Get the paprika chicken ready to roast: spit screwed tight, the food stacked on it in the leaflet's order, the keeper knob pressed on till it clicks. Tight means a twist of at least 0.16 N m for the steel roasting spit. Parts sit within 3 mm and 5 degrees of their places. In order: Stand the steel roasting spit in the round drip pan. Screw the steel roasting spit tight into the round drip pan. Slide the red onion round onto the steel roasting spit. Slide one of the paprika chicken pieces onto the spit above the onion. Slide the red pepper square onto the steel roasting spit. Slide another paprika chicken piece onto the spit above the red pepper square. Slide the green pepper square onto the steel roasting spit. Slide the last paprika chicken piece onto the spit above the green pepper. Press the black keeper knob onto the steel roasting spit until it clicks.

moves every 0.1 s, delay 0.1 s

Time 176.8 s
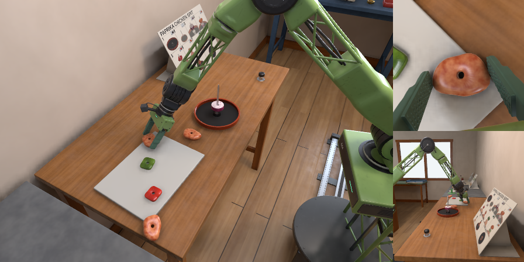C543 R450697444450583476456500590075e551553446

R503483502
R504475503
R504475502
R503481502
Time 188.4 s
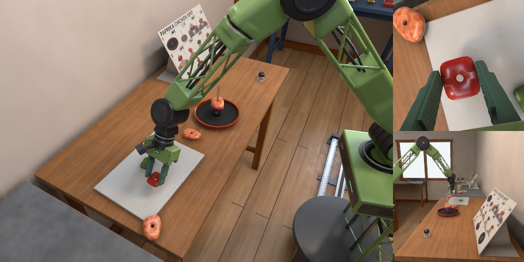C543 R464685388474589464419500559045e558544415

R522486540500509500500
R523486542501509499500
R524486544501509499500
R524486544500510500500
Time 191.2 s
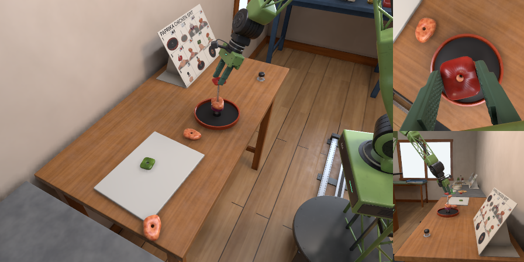C543 R520657489458590487470500596045e613513459

R499514500
R500520500
R500530500
R500537500
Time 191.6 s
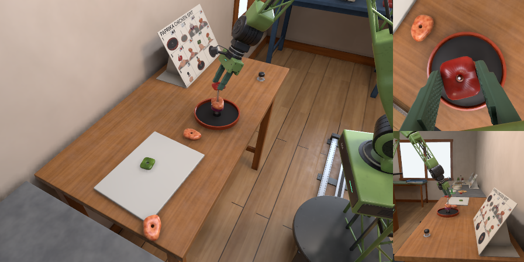C543 R520665489457589487470500595045e609516461

R499537501500501500500
R500532500
R501520500
R500509500500500500514
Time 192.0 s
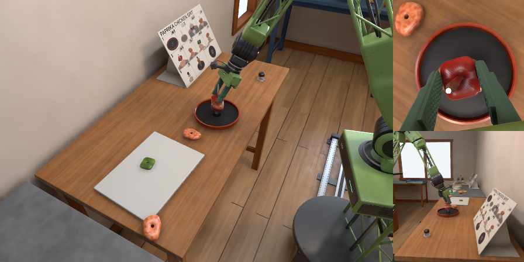C543 R519680489457589487471500596045e598523468

R501503500500500500513
R500501500
hold
hold
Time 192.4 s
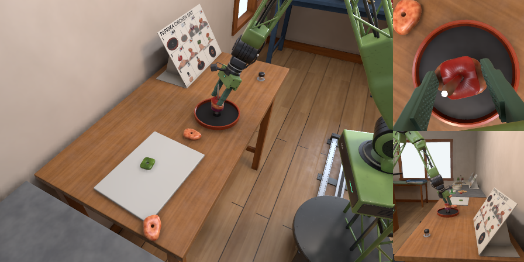C543 R520681489457589487471500596058e596524469

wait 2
R501495500
R502488500
R504476501
R504468502
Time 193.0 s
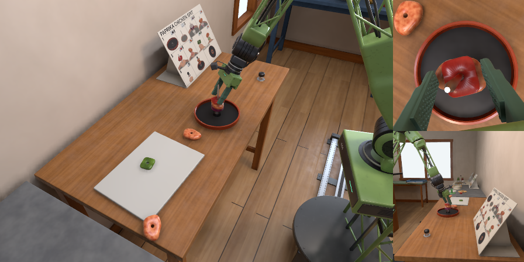C543 R520679489457589487471500596058e598522468

R505461502
R505459501
R506460501
R505465501
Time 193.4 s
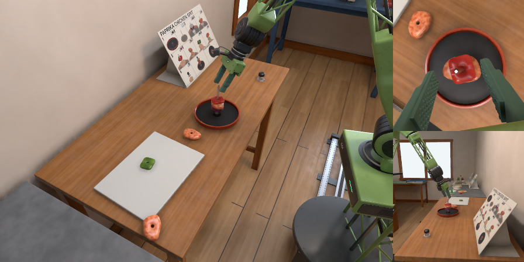C543 R522662490457589487471500596058e611515461

R503475501
R502485501
R501493501
hold
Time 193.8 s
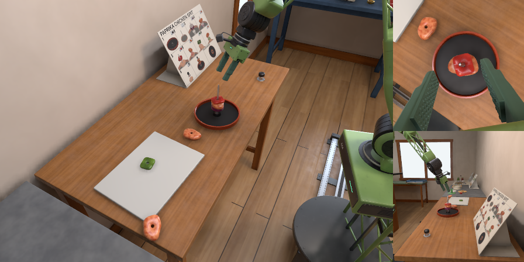C543 R524650490457589487471500596058e620510457

hold
hold
B500500504
B500500516
B500500533
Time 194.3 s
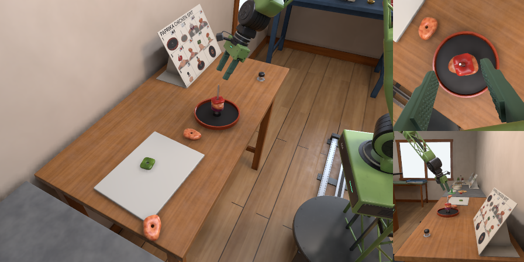C543 R524650490457589487471500596058e620510456

B500500549
B500500559
B500500563
B500500563
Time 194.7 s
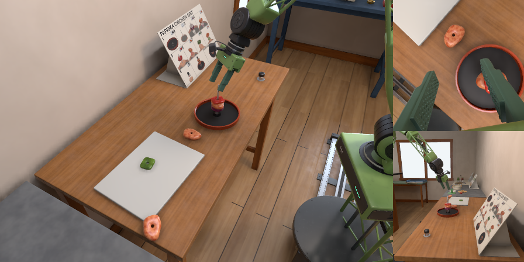C543 R516650466459589481458500591058e615510446

B500500557
B500500546
B500500532
B500500515
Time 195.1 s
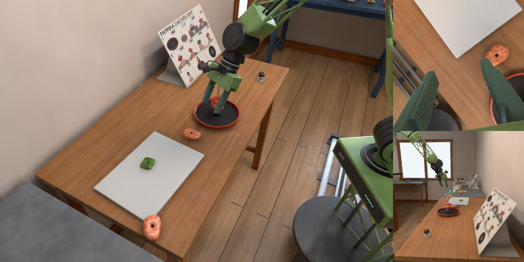C543 R510650435463589475443500582058e612510433

hold
hold
hold
hold
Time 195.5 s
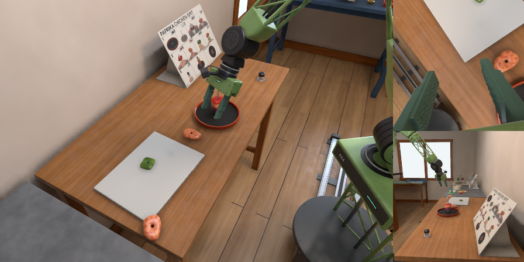C543 R510650430464589473441500580058e611510431

R496502494500502501535
R492504486500504502500
R485508474500507502500
R479511466500510503500
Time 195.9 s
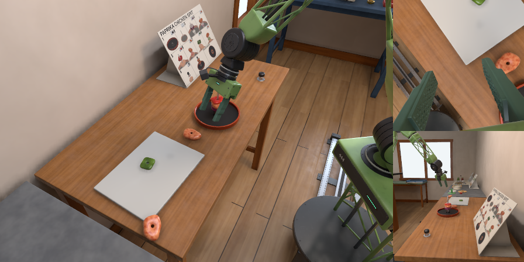C543 R508651427462589474443499582068e610510429

R475513460500511504500
R475512458500512505500
R475513457500513504500
R474514458501513504500
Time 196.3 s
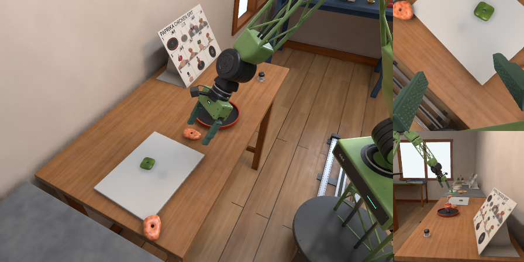C543 R498656410453586482458496591093e602514420

R474515459501512504500
R475516459501512503500
R476517459502513503500
R476516459502513503500
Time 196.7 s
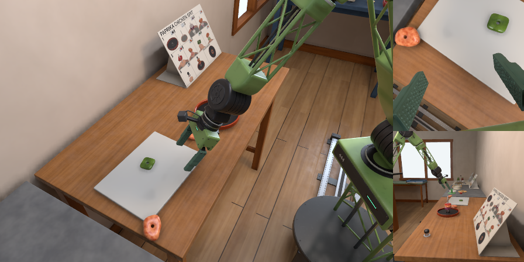C543 R486664392447584493476493597093e591520406

R476518460502513503500
R476520461502514502500
R477521461502514502500
R478521462502514502500
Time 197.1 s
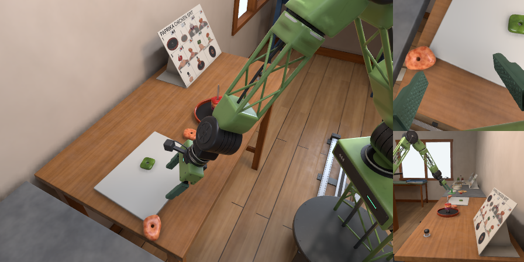C543 R476672374444582507498490599093e580529390

R479522464502513502500
R481521467502512502500
R486515476501509502500
R491509485501506502500
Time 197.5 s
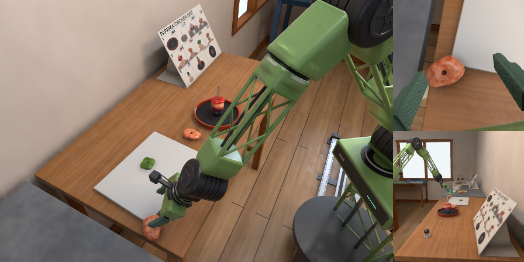C543 R467682358445581521518487597093e569541373

R496504494
R499502498
hold
hold
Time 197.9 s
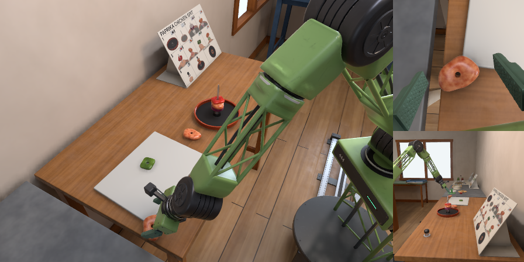C543 R464685354445580525524486596093e566545369

R498505500499503499500
R497511500498505498500
R496519501498505497500
R495522501498505497500
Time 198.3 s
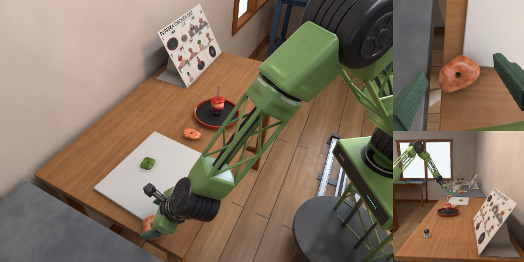C543 R464687354447581526527487595093e565547368

R496522501499504499500
R498519501
R499512500500500500500
R499506500
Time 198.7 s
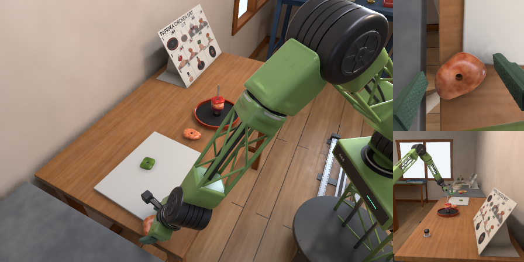C543 R462696355450582527532488594093e559553366

R500502500
hold
hold
R500500500500500500477
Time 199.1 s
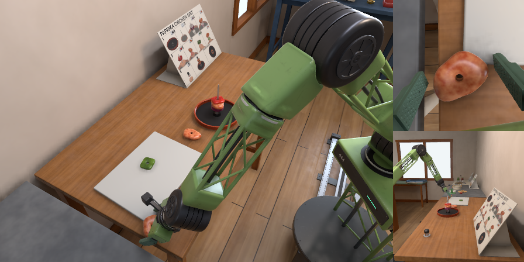C543 R462698355450582527532488594093e558554366

hold
hold
hold
hold
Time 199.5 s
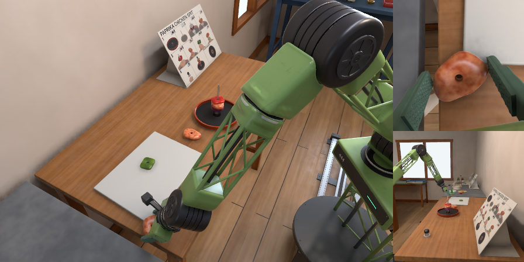C543 R462698355450582527532488594075e558554366

hold
R500499500
R500494500
R500486501
R501475501
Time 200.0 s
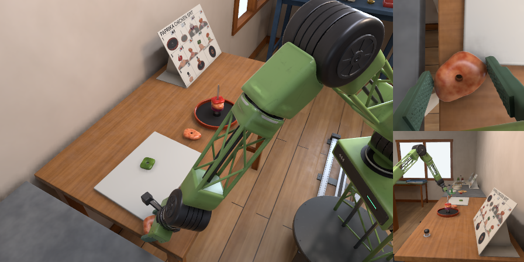C543 R462697355450582527532488594073e559554366

R501465502
R501459502
R500459502
R501459502
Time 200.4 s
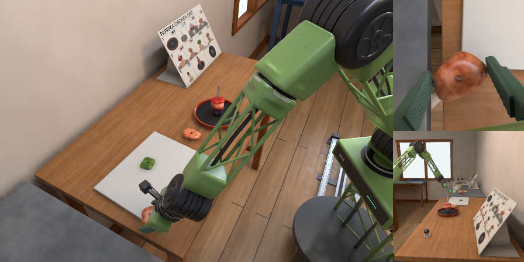C543 R462683356450582527532488594073e566546370

R501458502
R500457502
R500458502
R501460502
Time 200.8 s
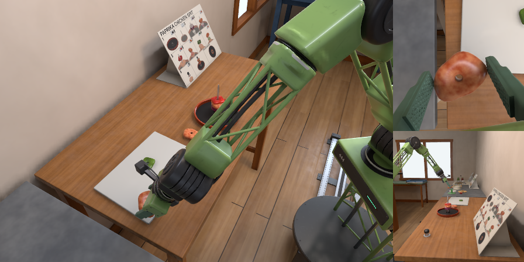C543 R463664356450582527532488594073e575537374

R501463501
R500473501
R500483501
R499492500
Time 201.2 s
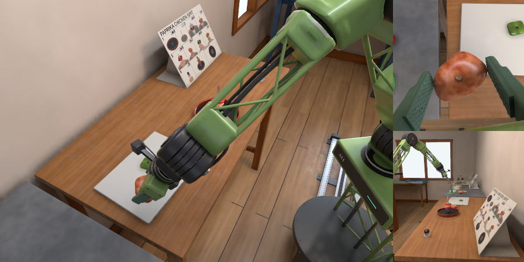C543 R463649357450583527532488594073e582531377

R500497500
hold
hold
hold
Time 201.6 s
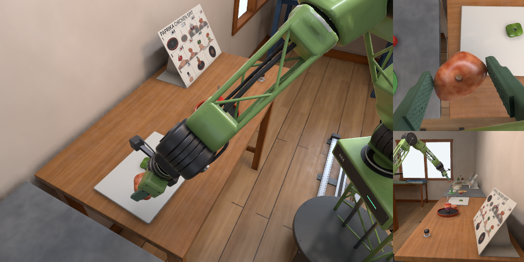C543 R463646357450582527532488594073e583530378

B498496499
B493490498
B487483496
B483476495
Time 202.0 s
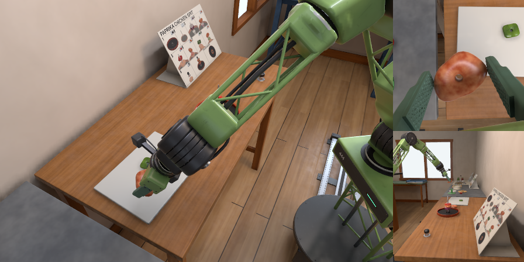C543 R464647361451582528532488594073e583530380

B478469493
B474463492
B471458491
B468454491
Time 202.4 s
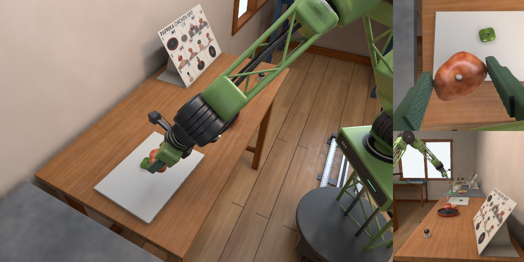C543 R471646382451582529535488593073e591530396

B466450490
B465447489
B464445488
B464443488
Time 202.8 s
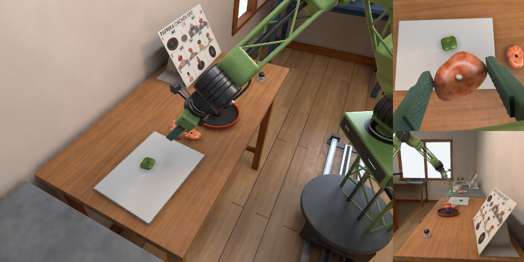C543 R483647414452582530538488592073e602530423

B464443488
B464443488
B467444489
B469447490
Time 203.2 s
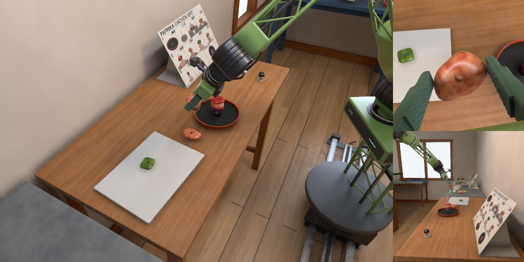C543 R496646449453582532541488591073e616530454

B471451490
B475455491
B478460492
B481466493
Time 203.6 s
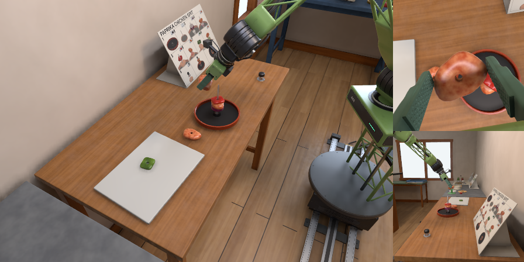C543 R507646478454582533544488589073e627530480

B485473494
B489480496
B493486497
hold
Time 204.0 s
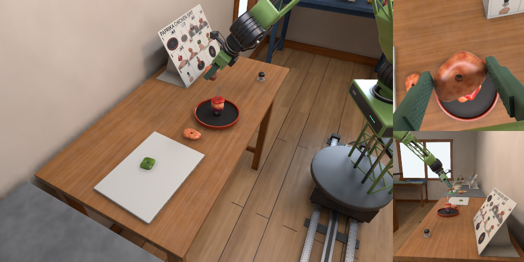C543 R513646492455582534545488589073e634530495

hold
hold
hold
hold
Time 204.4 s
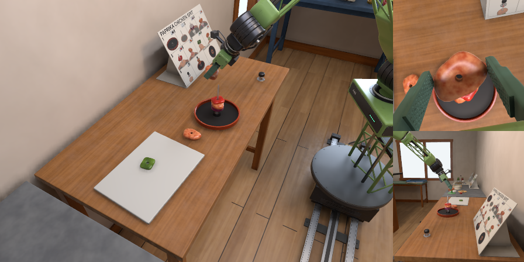C543 R513646493455582534545488588073e634530496

hold
R500500500501498501500
R500500500501496503500
R499500499501493506500
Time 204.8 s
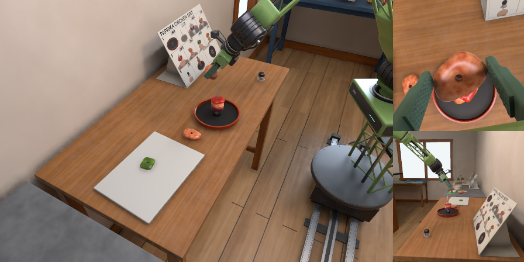C543 R513647493453582534543488589073e635530496

R498501499502490508500
R499502498501487508500
R500502497499485507500
R501502497497484506500
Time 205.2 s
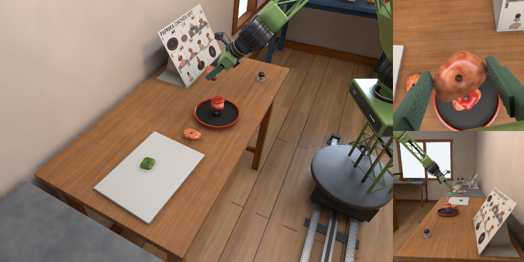C543 R512647493439575526529491595073e638527498

R501504496496483504500
R502504496496484502500
R502504495495484500500
R503504496495484498500
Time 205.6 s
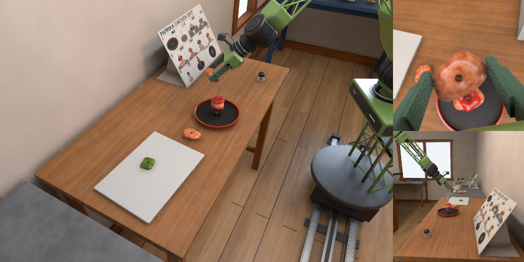C543 R513649490432573505505497600073e640525503

R503504496496485497500
R503503496497488497500
R503503498498491496500
R503503500499492495500
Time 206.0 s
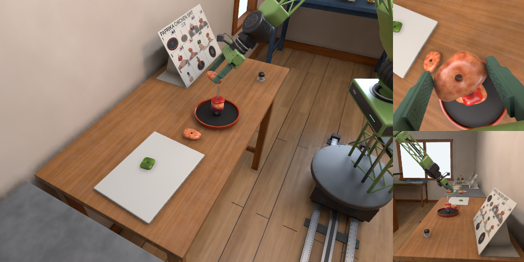C543 R514651489435575488484503599073e640525508

R503502499499492495500
R504504498500490493500
R505505499501489491500
R506506499503488490500
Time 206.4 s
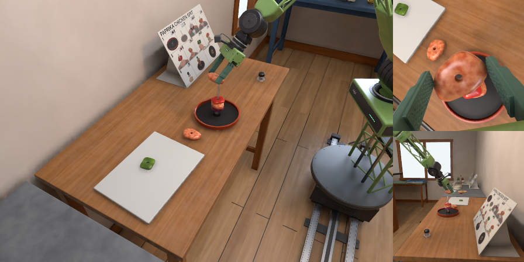C543 R516652488445581479471506596073e638525511

R507506500506488489500
R507506501507489489500
R506506501508491490500
R504504502508493492500
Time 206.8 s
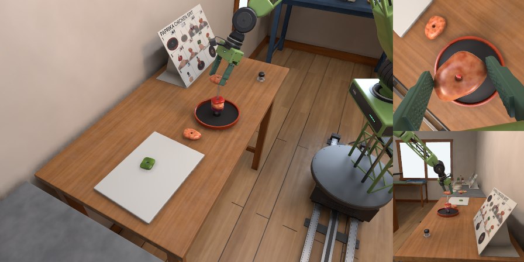C543 R519655488462590478456503590073e635528512

R503502501506496495500
R502501501503498497500
hold
hold
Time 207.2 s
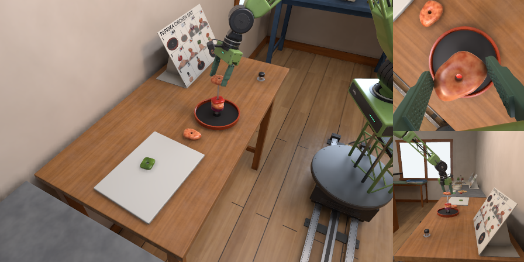C543 R520656489470594483451500587073e633529510

R500500500
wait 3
R500500499
hold
hold
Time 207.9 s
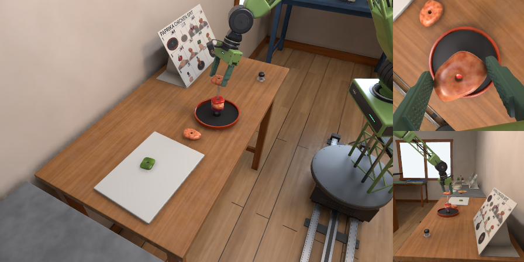C543 R520656488470594483451500587073e633529510

hold
R500504500
R500508501
R500514501
R500518501
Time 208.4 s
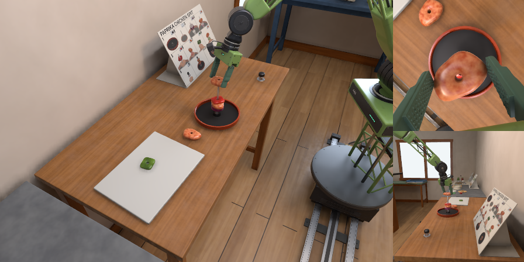C543 R520658489470594483451500587073e632530510

R499527500
R500534500
R500533500
R500526500
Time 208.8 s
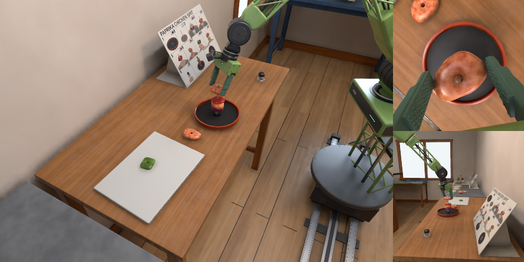C543 R520670489470594483451500587073e626534510

R501517500
R500509500500501500516
hold
hold
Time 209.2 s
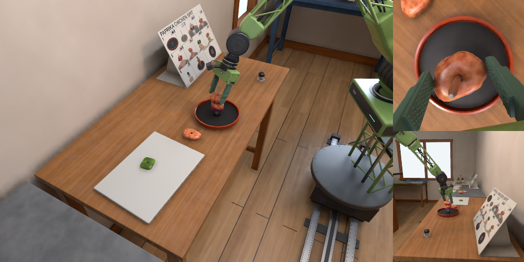C543 R520677489470594483452500588073e622538509

hold
hold
hold
R502494501
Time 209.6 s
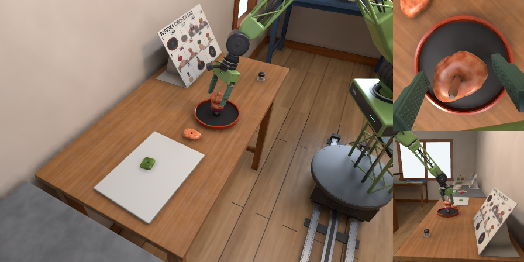C543 R520678489470594483452500588089e622538509

R503486502
R503477501500499500500
R501474497500498500468
R494478490500496501500
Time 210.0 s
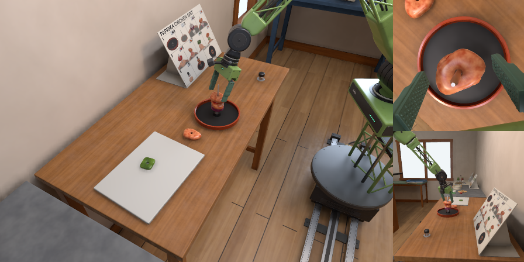C543 R521672489470594483451500587089e625535510

R486485482499494501500
R476496473499492501500
R468503466499490502500
R464508462499489502500
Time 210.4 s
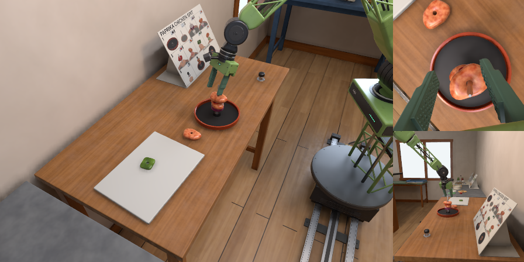C543 R515665482470593480444500583057e625536507

R464509461498489502500
R464510460498489502500
R464511461498490502500
R464512462498490502500
